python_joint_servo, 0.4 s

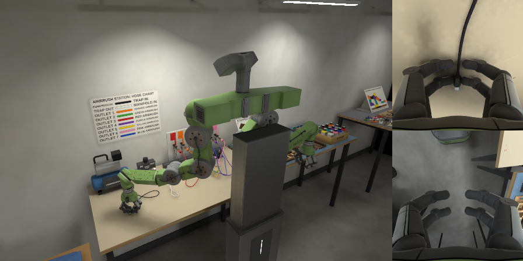R joints 102 -41 86 73 108 161 11, 16 -511 195, 0 0 -100, 100 -8 0, 25, tips 18 -21 131, 18 21 130, -18 21 131, -18 -21 131. L joints 44 -6 59 30 31 -100 47, 394 503 -3, 0 0 -100, -49 -87 0, 13, tips 19 15 130, 18 -14 130, -18 -15 131, -18 14 131. Torso joints 833. Base. Camera -776 668 982, 81 -43 -39, -48 -88 -3
right.servo_j([1.773, -0.720, 1.500, 1.268, 1.888, 2.816, 0.192])
right.gripper.move(0.025)
right.move_thumb(0.018, -0.021, 0.131)
right.move_index(0.018, 0.021, 0.130)
right.move_middle(-0.018, 0.021, 0.131)
right.move_ring(-0.018, -0.021, 0.131)
left.servo_j([0.775, -0.107, 1.036, 0.527, 0.544, -1.753, 0.822])
left.gripper.move(0.013)
left.move_thumb(0.019, 0.015, 0.130)
left.move_index(0.018, -0.014, 0.130)
left.move_middle(-0.018, -0.015, 0.131)
left.move_ring(-0.018, 0.014, 0.131)
torso.move(0.833)
base.move(0.000, 0.000, 0.000)

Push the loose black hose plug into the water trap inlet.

right.move_ring(-0.018, -0.021, 0.130)
left.servo_j([0.775, -0.107, 1.035, 0.527, 0.544, -1.751, 0.821])
left.gripper.move(0.002)
left.move_thumb(0.019, 0.009, 0.130)
left.move_index(0.018, -0.007, 0.130)
left.move_middle(-0.018, -0.016, 0.131)
left.move_ring(-0.018, 0.015, 0.131)
